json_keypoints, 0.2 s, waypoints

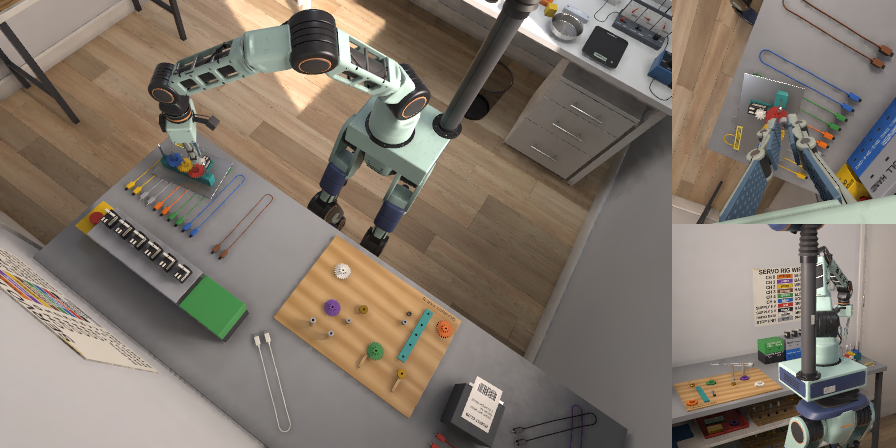R 422 -406 174, 0 1 -100, 75 66 0, 13. Base. Camera 781 187 1173, -39 -14 -91, -56 82 11
{"arm": {"points": [422.0, -406.3, 293.5, 409.5, -416.4, 173.5, 434.0, -394.7, 173.6]}, "base": [0.0, 0.0, 0.000]}

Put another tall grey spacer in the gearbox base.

{"arm": {"points": [418.8, -429.9, 287.6, 407.4, -438.9, 167.5, 429.7, -419.9, 167.6]}, "base": [-0.5, 0.0, -0.001]}
